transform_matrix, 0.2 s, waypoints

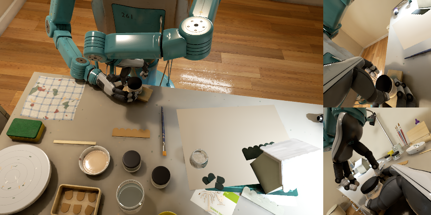R 385 10 791, -26 94 -21, 96 28 7, 60, tips 15 10 124, 21 85 125, 4 86 125. L 383 15 835, -2 2 -100, 61 -79 -3, 60, tips 15 -9 125, 21 -84 126, 4 -84 125. Camera 926 113 1485, -55 1 -83, -9 99 8
right matrix: -0.124 0.959 -0.256 0.385 0.181 0.275 0.944 0.010 0.976 0.071 -0.207 0.791; gripper: 0.060; thumb: 0.015 0.010 0.124; index: 0.021 0.085 0.125; middle: 0.004 0.086 0.125
left matrix: 0.789 0.614 -0.024 0.383 0.614 -0.789 0.019 0.015 -0.007 -0.030 -1.000 0.835; gripper: 0.060; thumb: 0.015 -0.009 0.125; index: 0.021 -0.084 0.126; middle: 0.004 -0.084 0.125

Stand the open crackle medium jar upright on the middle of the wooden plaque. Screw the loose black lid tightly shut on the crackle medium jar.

right matrix: -0.123 0.959 -0.256 0.385 0.181 0.275 0.944 0.010 0.976 0.070 -0.207 0.791; gripper: 0.057; thumb: 0.015 0.012 0.124; index: 0.021 0.083 0.125; middle: 0.004 0.084 0.125
left matrix: 0.789 0.613 -0.024 0.383 0.614 -0.789 0.019 0.015 -0.007 -0.030 -1.000 0.835; index: 0.021 -0.085 0.126
